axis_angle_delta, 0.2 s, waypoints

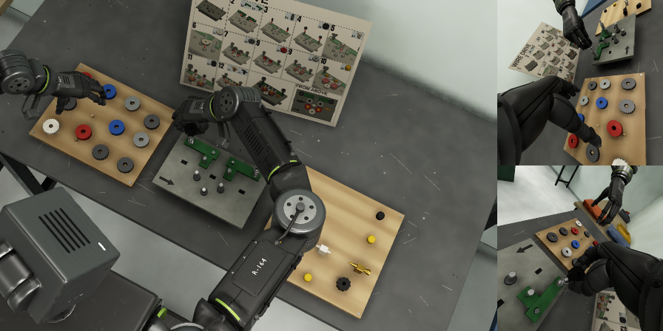R 532 43 119, -1 2 -100, -18 98 2, 24, tips 13 21 104, 19 57 105, 6 58 105, -8 36 47, -18 35 43. L 450 282 144, 0 0 -100, -71 71 0, 81, tips 13 10 103, 18 -89 104, 3 -90 105, -11 -90 102, -24 -88 86. Base. Camera 34 -251 1396, 35 10 -93, 46 -89 8

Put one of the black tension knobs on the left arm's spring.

right position: -0.1 0.0 -0.6; rotation: 0.95 0.31 0.01 0.5; gripper: 0.9; thumb: 0.1 1.3 -0.3; index: -0.1 -0.7 -0.2; middle: 0.0 -0.7 -0.2; ring: 0.0 0.0 0.0; little: 0.1 -0.1 0.1
left position: 0.0 0.0 0.0; rotation: 0.99 -0.12 -0.01 0.1; thumb: 0.0 0.0 0.0; index: 0.0 0.0 0.0; middle: 0.0 0.0 0.0; little: 0.0 0.0 0.0
base: 0.0 0.0 0.0
